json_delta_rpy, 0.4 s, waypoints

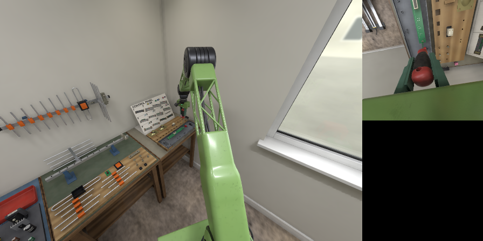R 945 -119 171, 0 0 -100, 79 61 0, 32. Base. Camera 25 170 760, 79 -23 -56, -28 -96 0

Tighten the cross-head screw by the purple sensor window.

{"arm": {"position": {"x": -0.7, "y": 0.9, "z": -4.6}, "grip": 0.00}, "base": {"forward": -0.1, "left": 0.0, "turn_left": 0.0}}
